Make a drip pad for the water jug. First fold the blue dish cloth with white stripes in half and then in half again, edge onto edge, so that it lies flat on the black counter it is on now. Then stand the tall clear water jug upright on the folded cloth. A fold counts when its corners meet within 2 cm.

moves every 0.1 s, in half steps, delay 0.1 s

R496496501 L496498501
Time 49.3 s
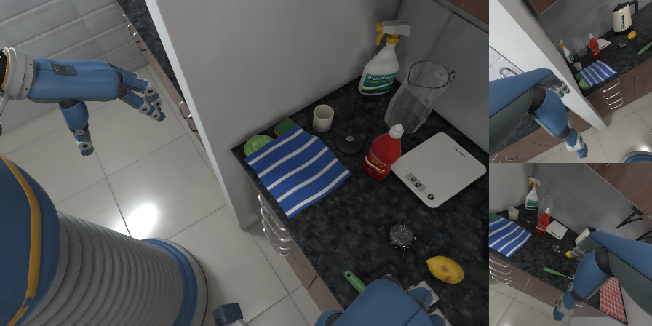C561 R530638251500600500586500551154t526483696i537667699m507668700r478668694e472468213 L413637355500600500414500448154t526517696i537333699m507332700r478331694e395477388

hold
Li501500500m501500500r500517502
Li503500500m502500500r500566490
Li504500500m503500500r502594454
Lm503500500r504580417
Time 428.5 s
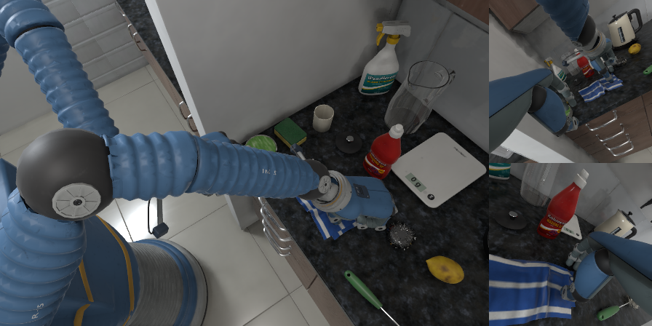C561 R555704318503599489599498512065t526529698i542620700m511619700r482565606e439570289 L477675336521597514419526448034t526455698i542395700m511396699r481436606e378563385

R494440499t500501500i500499500
R491430496t499502500i500498500
R493444496
hold
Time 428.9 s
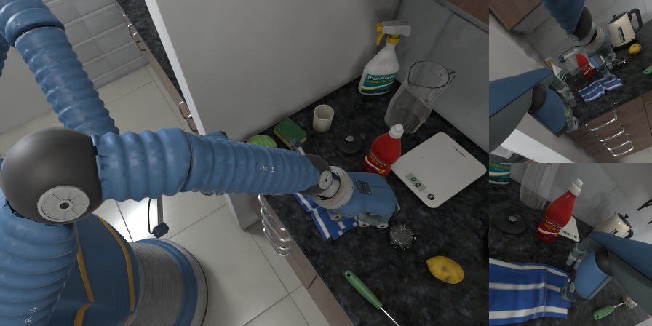C561 R555698318503599489599498512065t527529698i542621700m511619700r482565606e437566286 L477675336521597514419526448034t526455698i542395700m511396699r481436606e377563385

R496488499
hold
hold
hold
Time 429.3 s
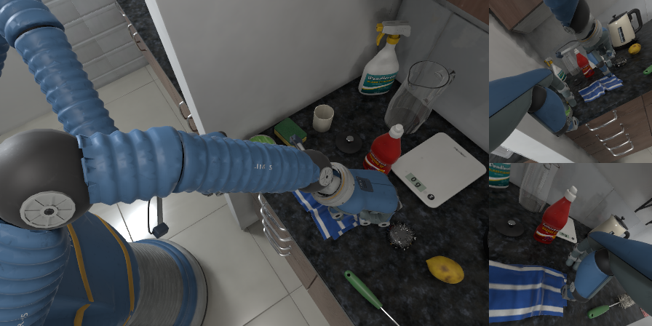C561 R555694317503599489599498512063t526530698i542620700m511619700r482565606e436564284 L477675336521597514419526448034t526455698i542395700m511396699r481436606e378563385

hold
R488502491507496487500
R480508483515494475500
R471514474521492466500
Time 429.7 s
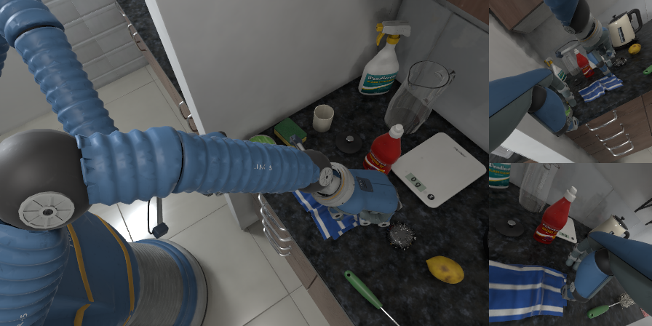C561 R555694317504599490599497512063t526531698i542620700m511619700r482565606e436564285 L477675336521597514419526448034t526455698i542395700m511396699r481436606e377563385

R471512474523492465500
R478514480515496475500
R487520486508498485500
R493524494
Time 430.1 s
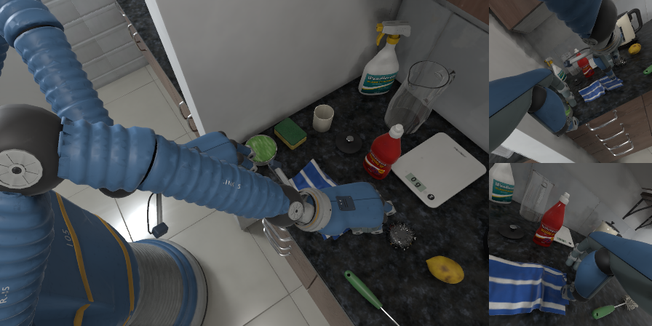C561 R552696314522597502596478516063t526531698i542619700m511619700r482565606e424566297 L477675336521597514419526448034t526455698i542395700m511396699r481436606e378563385

R494524499
R496516501
hold
hold
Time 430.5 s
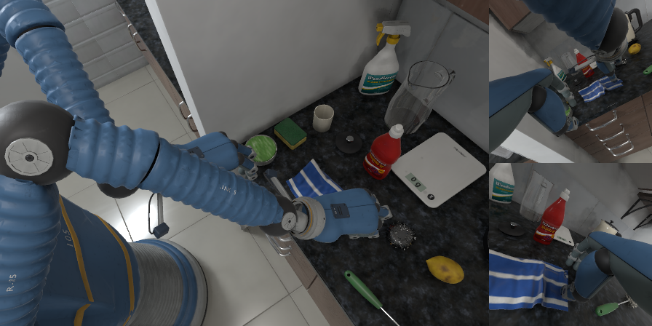C561 R551701314524597504596475515063t526531698i542619700m511619700r482565606e423570301 L477675336521597514419526448034t526455698i542395700m511396699r481436606e378563385

hold
hold
R496500499
R496502501
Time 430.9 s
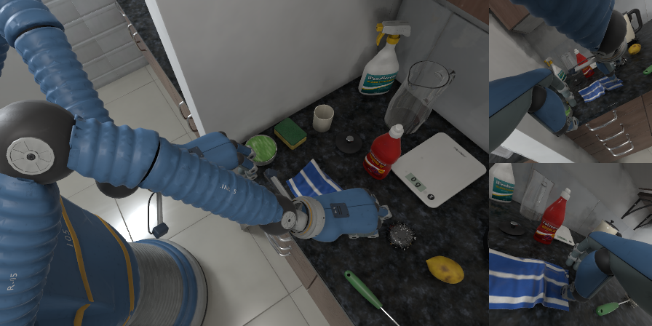C561 R551701314524597503596475515063t526531698i542619700m511619700r482565606e423571301 L477675336521597514419526448034t526455698i542395700m511396699r481436606e378563385

hold
hold
hold
hold
hold
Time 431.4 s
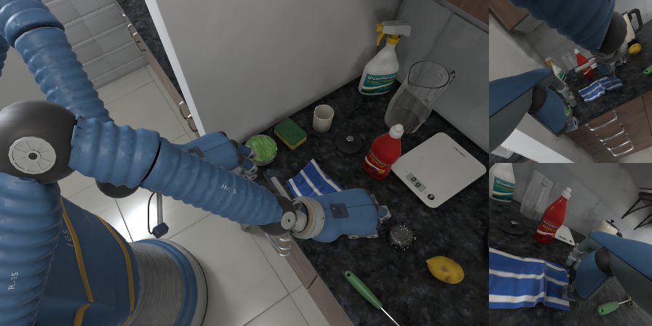C561 R551702314524597503596476515063t526531698i542619700m511619700r482565606e423571302 L477675336521597514419526448034t526455698i542395700m511396699r481436606e378563385

R498498500
Re518504492
R504498499
R511498499t501500500
R516498500
R519498499
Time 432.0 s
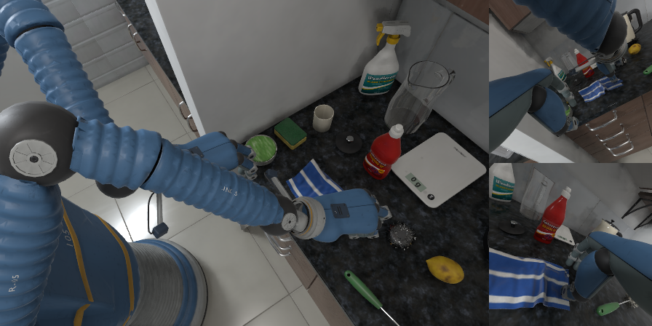C561 R552702314524597503596476515063t526531698i542619700m511619700r482565606e425571301 L477675336521597514419526448034t526455698i542395700m511396699r481436606e378563385

R518498501
R519498499t500499500
R516498500
R515496500
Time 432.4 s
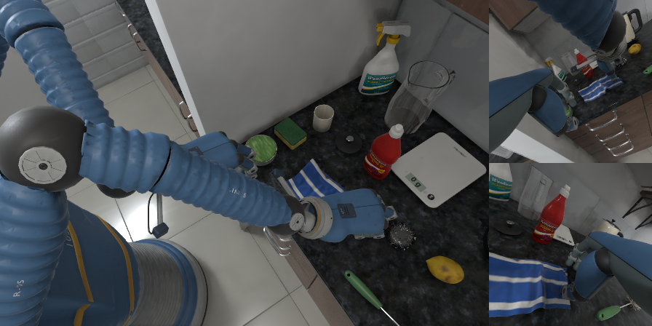C561 R555702314523597503596476515063t527531698i542619700m511619700r482565606e428571298 L477675336521597514419526448034t526455698i542395700m511396699r481436606e378563385

R511496499
hold
hold
hold
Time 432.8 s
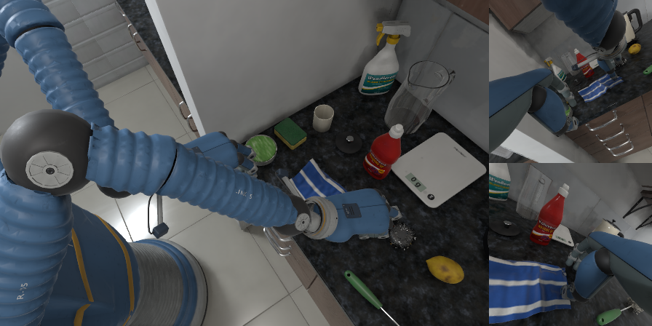C561 R558702313524597503596476515063t527530698i542619700m511619700r482565606e430571297 L477675336521597514419526448034t526455698i542395700m511396699r481436606e378563385

hold
R495492497498500508500
R492484492497500514500
R480482483499500514500
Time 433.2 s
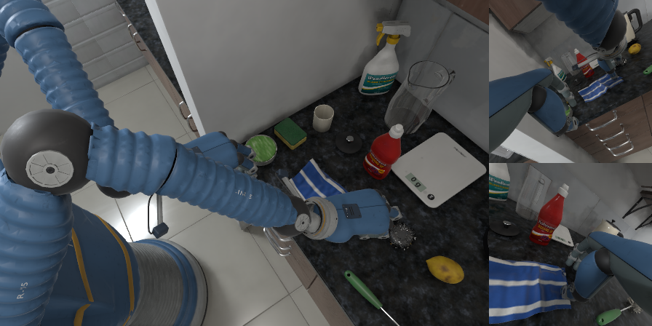C561 R557702313523597503596477515063t527531698i542619700m511619700r482565606e430571297 L477675336521597514419526448034t526455698i542395700m511396699r481436606e378563385

R467484477500500508500
R460494478
R463502482
R476510490
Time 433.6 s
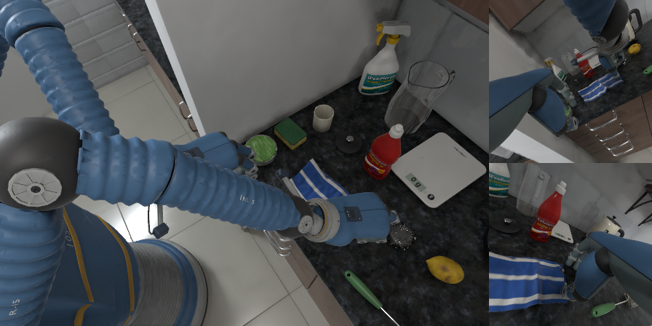C561 R554700310518598502597482515063t527530698i542619700m511619700r482565606e431565291 L477675336521597514419526448034t526455698i542395700m511396699r481436606e378563385

R487514495
R497510497
hold
R498498500
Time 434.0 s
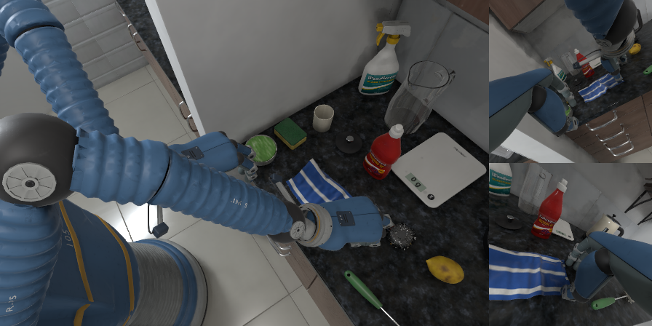C561 R551702309518598502597482515063t527530698i542619700m511619700r482565606e430566292 L477675336521597514419526448034t526455698i542395700m511396699r481436606e378563385

hold
hold
R500498498
R506498493
R509498490t499500500
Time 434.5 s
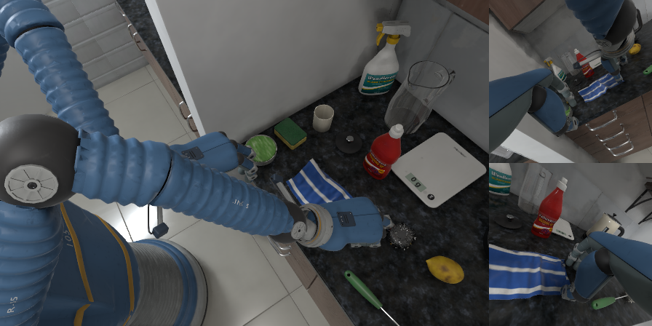C561 R551703308517598502597483515063t527530698i542619700m511619700r482565606e431565291 L477675336521597514419526448034t526455698i542395700m511396699r481436606e378563385

R511498490
R512498495
R511498499
R510498502t500501500
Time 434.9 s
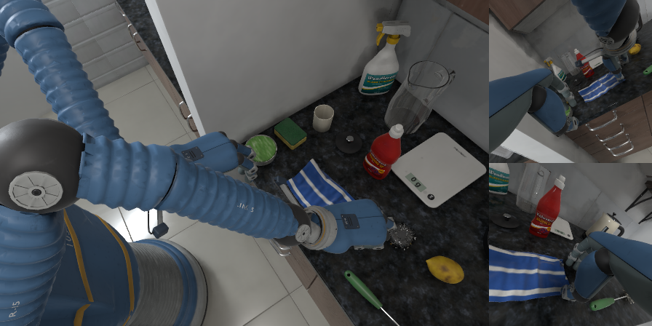C561 R553703307517599502597483515063t526530698i542619700m511619700r482565606e433565289 L477675336521597514419526448034t526455698i542395700m511396699r481436606e378563385

R509496504
R509496506
R511496507
hold
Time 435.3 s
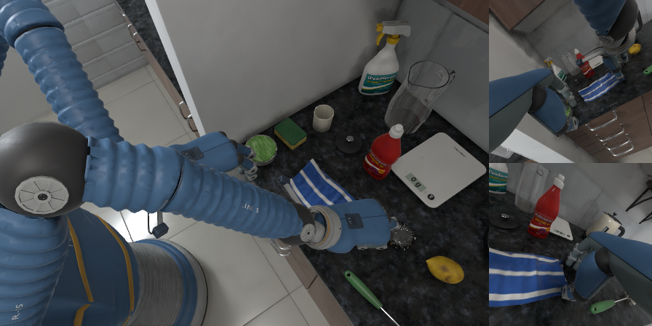C561 R555703307516599502597483515063t526531698i542619700m511619700r482565606e434566289 L477675336521597514419526448034t526455698i542395700m511396699r481436606e378563385

hold
hold
hold
hold
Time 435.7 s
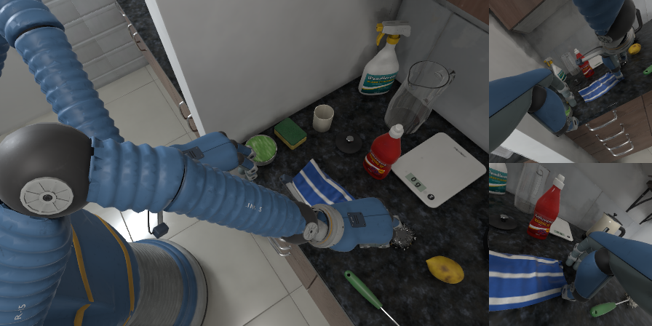C561 R556703308517599502597483515063t526531698i542619700m511619700r482565606e435566289 L477675336521597514419526448034t526455698i542395700m511396699r481436606e378563385

R496476501 L496500501501500496500
R496456501500498500500t500500501 L493504502504500493500
R494446507498488501500 L489508503507500489500
R491450512497478505500t500499500 L489510503507500487500
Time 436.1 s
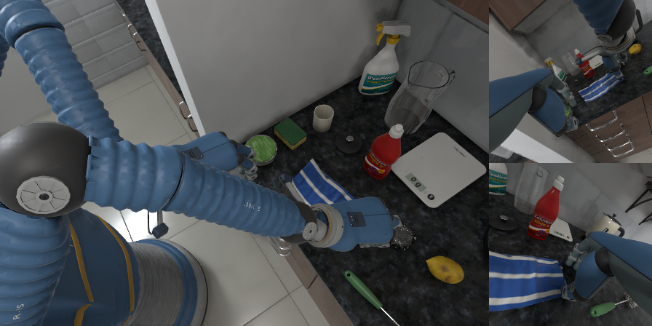C561 R556701308517598502597483515063t526531698i542619700m511619700r482565606e434565288 L477675336523596515419527448034t526455698i542395700m511396699r481436606e378563385

R487462517496466507500 L487510503507500487500
R487472519496458509500 L491512504507500487500
R486476521495452511500 L488510505509500488500
R484478523497450512500 L488510505509500488500
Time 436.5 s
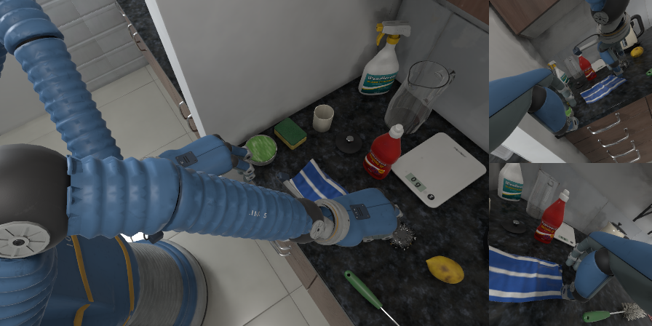C561 R554695310514599501594486530063t526530698i542619700m511619700r482565606e438558274 L476677337530594519421535449034t526455698i542395700m511396699r481436606e379562382

R483476525497450512500 L488510505509500488500
R483476525499452512500 L489512503507500487500
R483478525499452512500 L490512506507500487500
R485480525499452512500 L490512506507502489500
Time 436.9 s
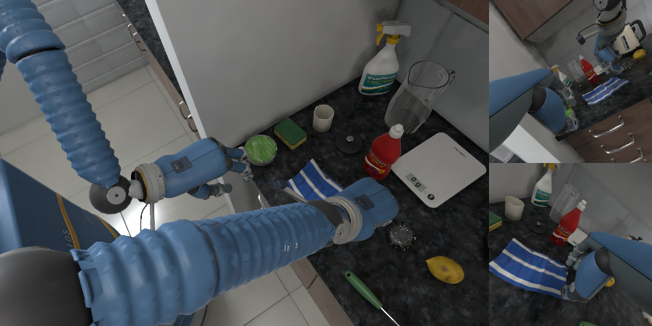C561 R551692314507600499584494555064t526530698i542619700m511619700r482565606e451556246 L475679338536590523424543451034t526455698i542395700m511396699r481436606e380563378

R486484523500450510500 L490512506509500490500
R486486523500450508500 L490512506509500490500
R484488521502450507500 L490512506509500488500
R483490520503452503500 L491512504509500488500
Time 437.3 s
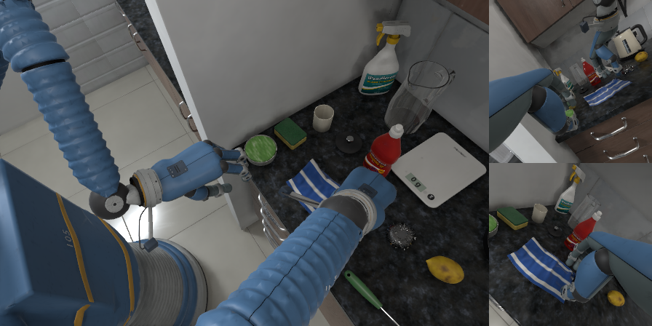C561 R549690318502600497566501575064t526530698i542619700m511619700r482565606e465568222 L474681339542587526427550454034t526455698i542395700m511396699r481436606e383564375

R481492520505452503500 L489510503507500487500
R481494520506450501500 L489510503507500489500
R481496520506450501500 L488510505507500489500
R481498520504450501500 L491512504509500488500
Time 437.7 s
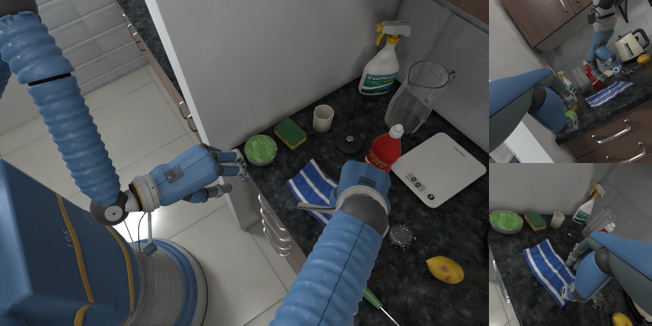C561 R546689321501600497543502590064t526530698i542619700m511619700r482565606e474582211 L473683339548582530430557456034t526455698i542395700m511396699r481436606e386566370

R480500522504452501500 L491512504509500488500
R480500522503452503500 L491512504509500488500
R480502522503452503500 L490512506507500487500
R480502522501452502500 L488512505507500487500
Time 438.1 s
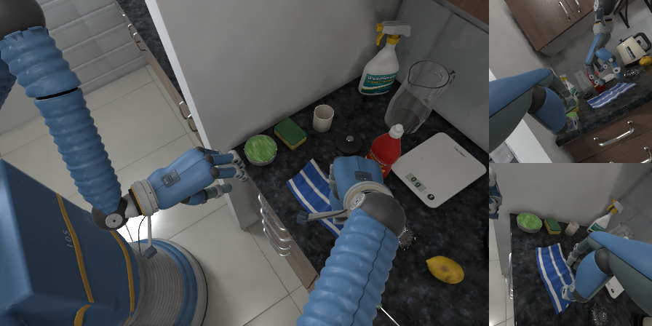C561 R544690325502600499517501599064t526530698i542619700m511619700r482565606e480594209 L473684340554577533434563459034t526455698i542395700m511396699r481436606e389568365

R480502524502452500500 L490512506507500487500
R479502526502450500500 L490512506507500487500
R479502526502450500500 L490512506509500490500
R479502526500452502500e523562574 L491514504509500490500
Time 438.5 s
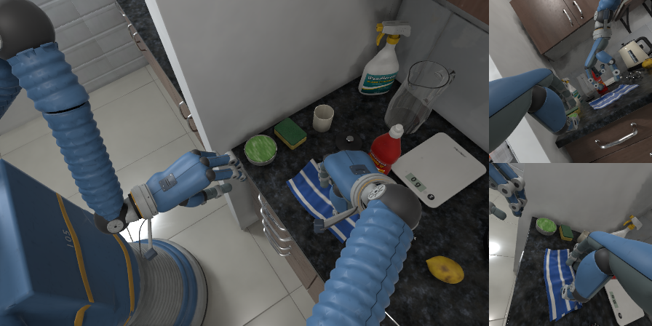C561 R541690328501600500489500599064t526530698i542619700m511619700r482565606e484603214 L472686341560572536439570462034t526455698i542395700m511396699r481436606e393572360

R479502526500452502500e519558581 L491512504509500488500
R480502524500454500500 L493512504507500487500
R483502516500466500500
L495504503
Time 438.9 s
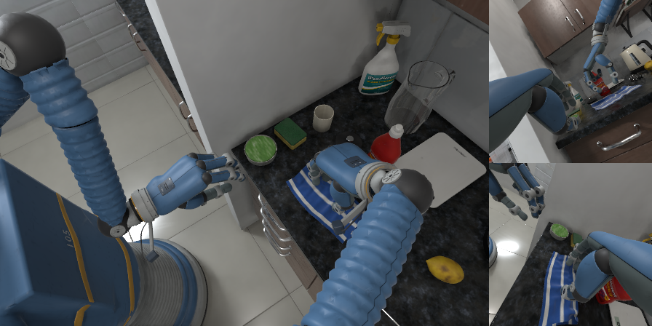C561 R538691332501600501463499593064t526530698i542619700m511619700r482565606e487610223 L471688342564566539443575466034t526455698i542395700m511396699r481436606e397577355

L496498501502500499500
hold
hold
hold
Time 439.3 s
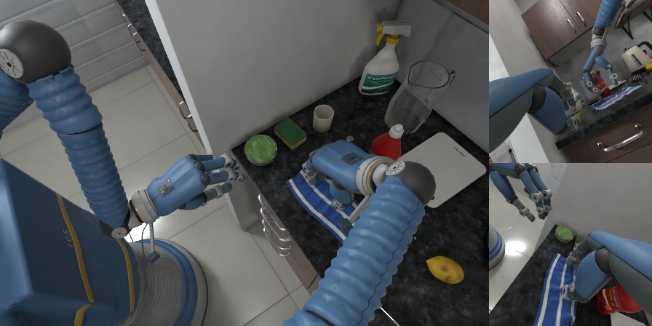C561 R537691333501600501455499589064t526530698i542619700m511619700r482565606e487611227 L471689342566564540445577467034t526455698i542395700m511396699r481436606e398578354

R490504473498486501500
R483512444497472505500
R477518420494460507500
R475522411494458509500
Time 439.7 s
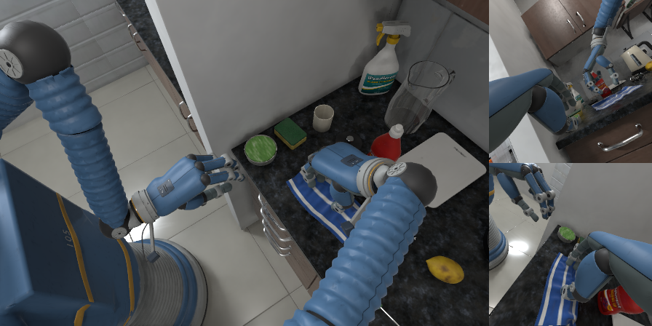C561 R536692330500600500450500587064t526530698i542619700m511619700r482565606e487612226 L471689342565564540445577467034t526455698i542395700m511396699r481436606e398578353

R473522409494456509500
R472522413494456509500
R475524426494462509500
R481528444492470506500
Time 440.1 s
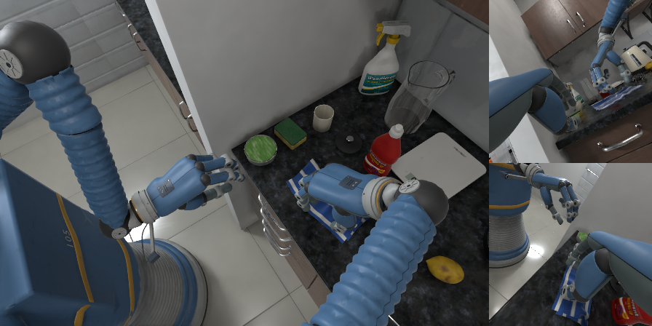C561 R533696316497600498431499572064t526530698i542619700m511619700r482565606e488616224 L471689342565564540445577467034t526455698i542395700m511396699r481436606e398578353

R486530466
R490530483
R493530494
R494528499
